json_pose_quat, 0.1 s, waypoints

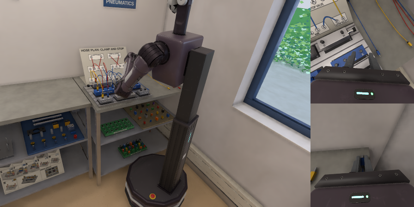R 616 -700 857, 77 -28 -57, -34 -94 0, 13. L 422 -160 976, 34 -47 -82, -82 -58 -1, 40. Base. Camera -458 1032 1612, 43 -75 -51, -82 -56 14
{"right": {"position": [0.616, -0.700, 0.857], "rotation": [0.080, 0.874, -0.151, 0.454], "gripper": 0.013}, "left": {"position": [0.422, -0.160, 0.976], "rotation": [0.136, 0.847, -0.438, 0.269], "gripper": 0.040}, "base": [0.000, 0.000, 0.000]}

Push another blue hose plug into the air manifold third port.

{"right": {"position": [0.614, -0.697, 0.903], "rotation": [0.078, 0.874, -0.152, 0.456], "gripper": 0.000}, "left": {"rotation": [0.137, 0.848, -0.435, 0.270]}}
